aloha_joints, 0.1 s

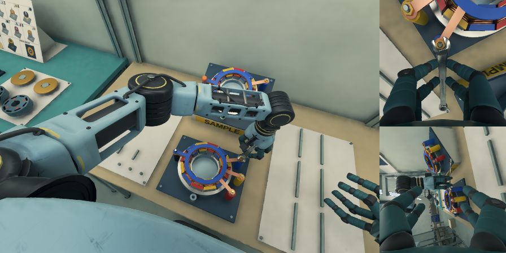R joints 12 104 -66 117 -150 -46 26, 365 -288 1065, 53 80 -26, -14 -22 -97, 69, tips 19 -43 131, 19 43 131, -19 42 131, -19 -42 131. L joints 71 -1 -92 68 73 -82 -50, 457 -70 967, 0 0 -100, 50 87 0, 9, tips 19 12 131, 19 -14 131, -19 -12 130, -19 12 131. Torso joints 841. Base. Camera 119 24 1529, 51 21 -83, 38 -93 0
[1.241, -0.014, -1.601, 1.187, 1.272, -1.428, -0.869, 0.08, 0.019, 0.012, 0.131, 0.019, -0.014, 0.131, -0.019, -0.012, 0.130, -0.019, 0.012, 0.131, 0.215, 1.816, -1.155, 2.036, -2.617, -0.805, 0.459, 0.62, 0.019, -0.043, 0.131, 0.019, 0.043, 0.131, -0.019, 0.042, 0.131, -0.019, -0.042, 0.131, 0.841, 0.000, 0.000, 0.000]

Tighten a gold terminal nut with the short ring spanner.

[1.242, -0.030, -1.608, 1.177, 1.276, -1.425, -0.975, 0.00, 0.019, -0.003, 0.124, 0.019, 0.011, 0.118, -0.019, 0.009, 0.120, -0.019, -0.009, 0.120, 0.215, 1.815, -1.155, 2.036, -2.617, -0.805, 0.459, 0.62, 0.019, -0.043, 0.131, 0.019, 0.042, 0.131, -0.019, 0.043, 0.131, -0.019, -0.043, 0.131, 0.841, 0.000, 0.000, 0.000]
